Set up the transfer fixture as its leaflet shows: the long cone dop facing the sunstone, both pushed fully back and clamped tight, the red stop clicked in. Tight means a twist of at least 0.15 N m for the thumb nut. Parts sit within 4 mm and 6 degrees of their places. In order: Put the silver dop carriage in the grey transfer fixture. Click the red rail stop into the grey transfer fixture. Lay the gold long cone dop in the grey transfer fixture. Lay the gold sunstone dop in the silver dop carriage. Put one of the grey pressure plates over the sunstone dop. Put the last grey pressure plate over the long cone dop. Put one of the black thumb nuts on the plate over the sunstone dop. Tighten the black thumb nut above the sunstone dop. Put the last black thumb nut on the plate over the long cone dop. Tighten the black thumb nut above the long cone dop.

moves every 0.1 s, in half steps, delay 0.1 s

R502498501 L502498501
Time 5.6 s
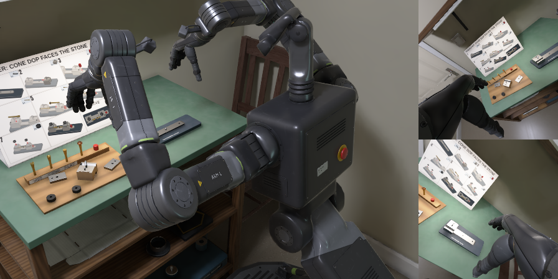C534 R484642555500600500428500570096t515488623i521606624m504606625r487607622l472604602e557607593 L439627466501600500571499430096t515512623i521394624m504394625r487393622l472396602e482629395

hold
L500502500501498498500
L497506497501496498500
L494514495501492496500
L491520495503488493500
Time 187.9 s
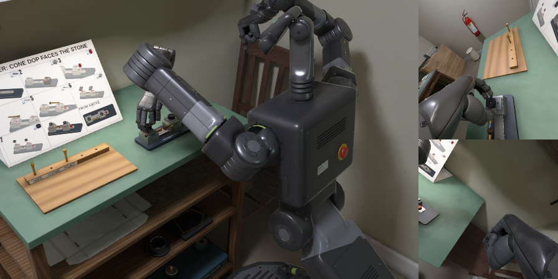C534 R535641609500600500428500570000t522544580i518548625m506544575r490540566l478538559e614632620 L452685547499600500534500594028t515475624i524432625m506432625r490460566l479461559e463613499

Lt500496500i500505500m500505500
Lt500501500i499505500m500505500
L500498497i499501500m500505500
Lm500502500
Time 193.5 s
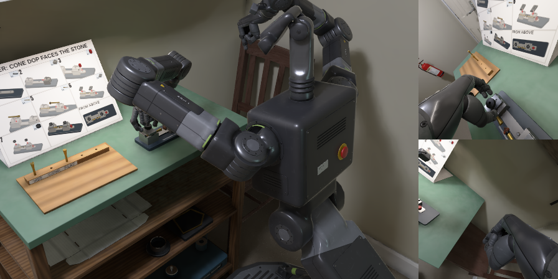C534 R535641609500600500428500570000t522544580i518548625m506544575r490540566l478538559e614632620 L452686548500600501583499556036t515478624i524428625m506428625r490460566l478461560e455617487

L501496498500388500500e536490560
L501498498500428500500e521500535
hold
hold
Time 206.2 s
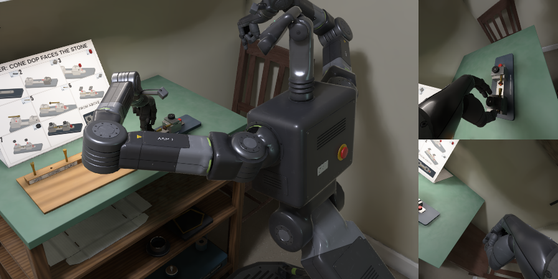C534 R535641608500600500428500570000t522544580i518548625m506544575r490540566l478538559e614632620 L454685548501600498485498401037t514478624i523426625m507427625r490459561l478460555e444638447

L502496501503406500500r500500502e508460509
L503498500500406500500r500500502l501500502e506456531
L501496498500402500500r500500502e507454549
L503498500500396500500r500500502l500500502e506454572
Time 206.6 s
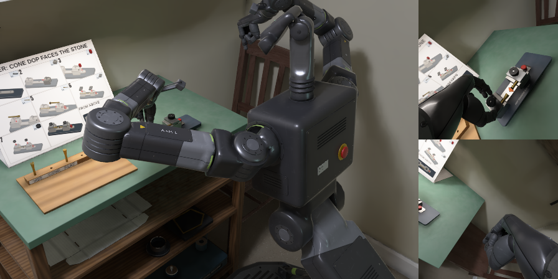C534 R535641609500600500428500570000t522544580i518548625m506544575r490540566l478538559e615632620 L454685549501600499546499411036t515478624i523428625m507428625r490459563l479460557e446630448

L500500500500386500500r500500502e510456596
L500496500499378502500e516454613
L501498498497376500500r500501501e521464623
L501496498497376500500l501501501e527474620
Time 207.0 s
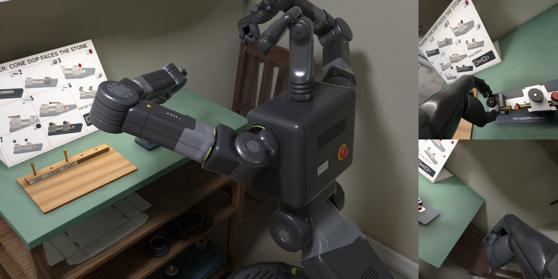C534 R535641609500600500428500570000t522544580i518548625m506544575r490540566l478538559e614632620 L453686549502600501594499467036t515478624i523428625m507428625r490459566l478460559e448622464

L503496497497374500500e529486614
L504502495497376500500e536484604
L503498497497376500500e548470593
L501496498498376499500e553468584
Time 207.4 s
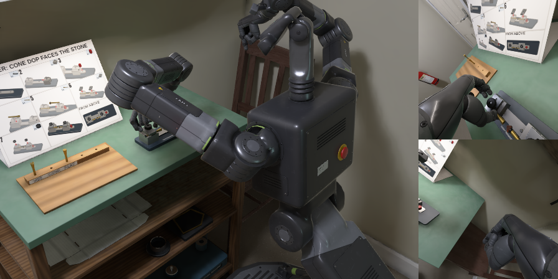C534 R535641609500600500428500570000t522544580i518548625m506544575r490540566l478538559e614632620 L452686548500600501589499546036t515478624i523428625m507428625r490460566l479461560e454618484

L501496498498376499500e543486571
L501496498500406500500e522502546
L501498498500450500500
L501500496500486500500
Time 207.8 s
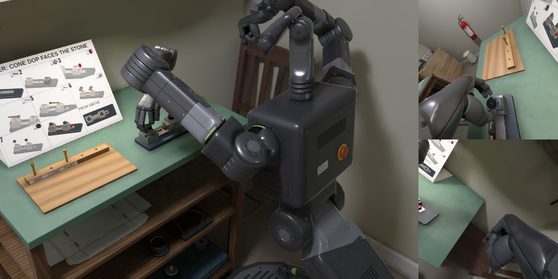C534 R535641609500600500428500570000t522544580i518548625m506544575r490540566l478538559e614632620 L452685548499600501536500593036t515478624i523428625m507428625r490460566l479461560e462614498

hold
L501498498
Lt500497500i501502500m500503500
Lt500495500i501504500m500504500
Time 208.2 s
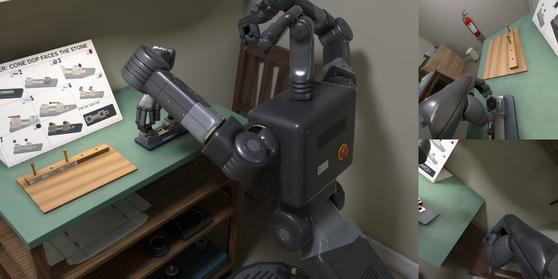C534 R535641609500600500428500570000t522544580i518548625m506544575r490540566l478538559e615632620 L452685547499600500534500594035t515478624i523428625m507428625r490460566l479461560e462614498

Lm500504500
Lt500496500i500504500m500504500
Lt500496500i500504500m500504500
Lt500496500i500504500m500504500
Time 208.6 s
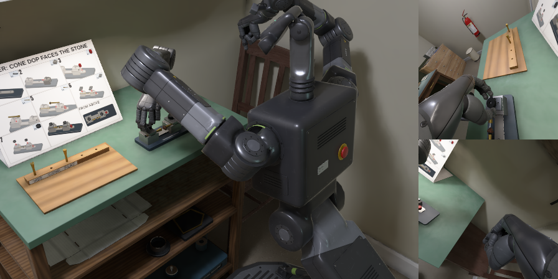C534 R535641609500600500428500570000t522544580i518548625m506544575r490540566l478538559e615632620 L452685548499600500534500594025t515473624i524433625m507433625r490460566l479461560e462614498

Lt500501500i500504500m500504500
Li500504500m500504500
Li500504500m500504500
Lt500498500i499500500m499500500
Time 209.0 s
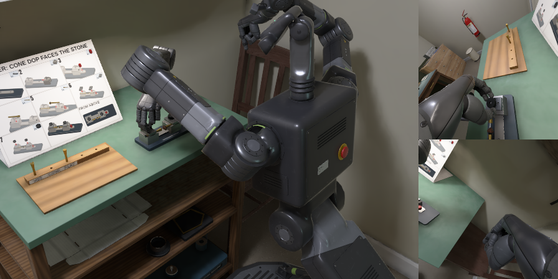C534 R535641609500600500428500570000t522544580i518548625m506544575r490540566l478538559e615632620 L452685547499600500534500594021t515474625i524438625m507438625r490460566l479461560e462614498

Lt501491498i499502499m500502499r500500499l500499499
Lt501486497i499504498m500504498r500500497l500500497
L500498497500502500500t501485496i499507498m500506497l501500497
L500498497500516500500r500500497l501500497
L500498497500538500500i499507498r500500497l501499497
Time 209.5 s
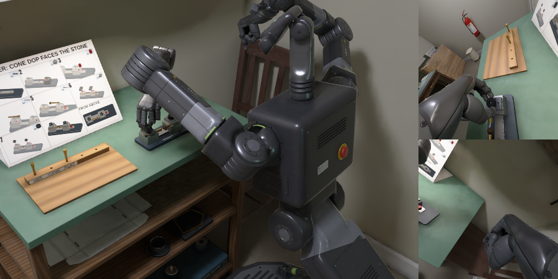C534 R535641609500600500428500570000t522544580i518548625m506544575r490540566l478538559e615632620 L452685548499600500534500594018t515471624i524438625m506438625r490460564l479461557e462614499

L500498497501570498500m500506498r500500497
L500498497501594498500r500500497l500500498e493478455
L500498497502610501500r500500497l500500498e488476442
L500500497502612501500e483482432
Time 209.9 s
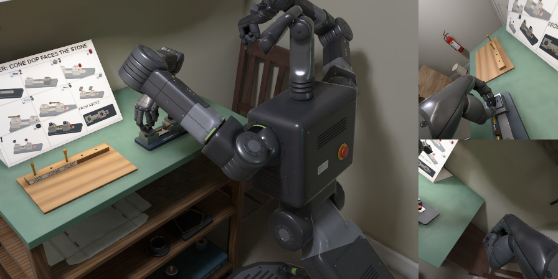C534 R535641609500600500428500570000t522544580i518548625m506544575r490540566l478538559e615632620 L452685548501600501568499573018t515471624i524438625m506439625r490460560l479460554e461612494

L500498497500612500500e477490420
L500498497500612500500t501486496r500499498l500499499e472502410
L500498497500612500500e470514401
L503498497501612498500e469524392
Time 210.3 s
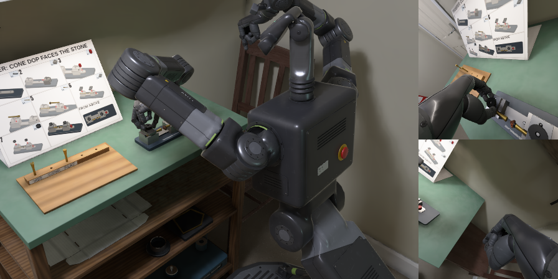C534 R535641609500600500428500570000t522544580i518548625m506544575r490540566l478538559e614632620 L452685549501600500600499497018t515471624i524438625m506439625r490460557l479460552e455610474

L503498497501614498500r499499499l500499499e471536389
L503498497501612498500e475544395
L501498496501606498500e480550407
L501498496501600498500t501487497i498508498r500498499e486548425
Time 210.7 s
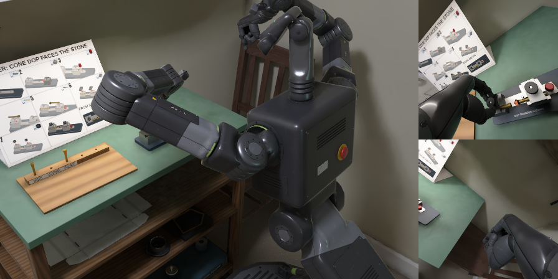C534 R535641609500600500428500570000t522544580i518548625m506544575r490540566l478538559e614632620 L453685549501600500577499436018t515470624i524438625m506438625r490459556l478458551e451615459

L503500497501594498500e489546444
L501498498501590498500e486548463
L501500498501588498500e480568481
L501500498501588498500e473588496
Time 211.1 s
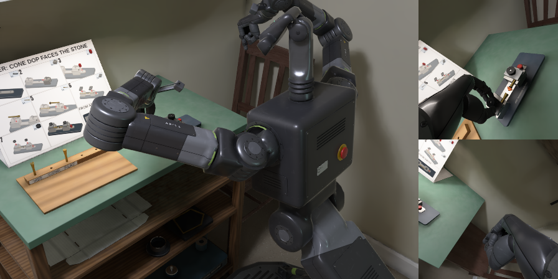C534 R535641609500600500428500570000t522544580i518548625m506544575r490540566l478538559e615632620 L454685549501600499516499401018t515470624i524437626m506438625r490457556l478458551e447627446

L503500497500590497500e473596514
L501500496498594499500e478576534
L503500497498602499500e483552556
L503500497498608499500t500488496i499509497m499507497e488532575
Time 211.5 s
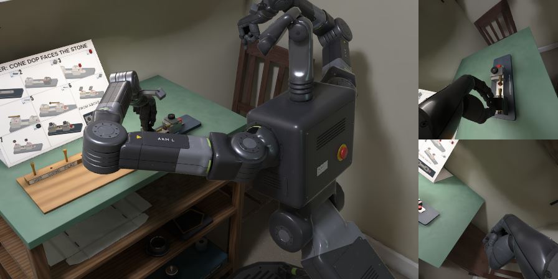C534 R535641609500600500428500570000t522544580i518548625m506544575r490540566l478538559e614633620 L454685548500600499464499407018t515470624i524437626m506438625r490457556l478458551e444640449

L503500497500612497500e492520592
L503500497500588497500
L503498497501548498500
hold
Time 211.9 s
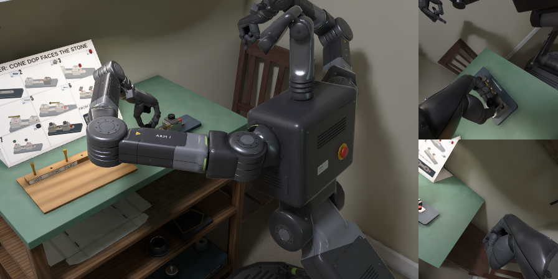C534 R535641609500600500428500570000t522544580i518548625m506544575r490540566l478538559e615632620 L454685548501600499413500450017t514470624i524438625m505438625r490457556l478458551e442645463

hold
hold
L501498496499496502500t501491498i499505499m500505499
L501498496499490502500t500497500i500501500m500501500
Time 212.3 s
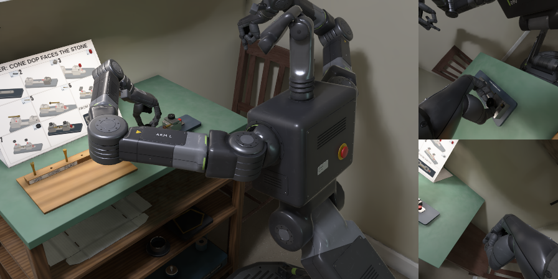C534 R535641609500600500428500570000t522544580i518548625m506544575r490540566l478538559e615632620 L454685548501600499410500456017t514470624i524438625m505438625r490457556l478458551e442645465

L501498496499474502500t500501500i500499500m500499500
L500498497500454500500t501501500i500499500
L500500497500422500500t501502500i500498500m500499500e503488436
L498498496500396500500t501502500i500497500m500498500e507478421
